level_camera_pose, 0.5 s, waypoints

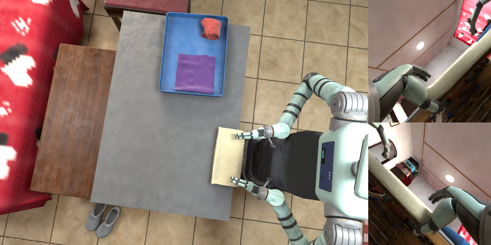R 275 1221 74, -82 57 -8, -57 -82 -6, 70, tips 13 -2 105, 17 80 105, 3 81 106. L 247 1222 -135, -77 58 29, 54 82 -20, 70, tips 13 2 104, 18 -80 105, 3 -80 105. Base. Camera 2034, 0 99 12, 100 0 0
R569805269418557492443418494070t500500500i500500500m500500500 L562805216423558529554582480070t500500500i500500500m500500500 B500500500

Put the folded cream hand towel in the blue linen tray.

R567807269419558492442418495070 L559807217m500501500
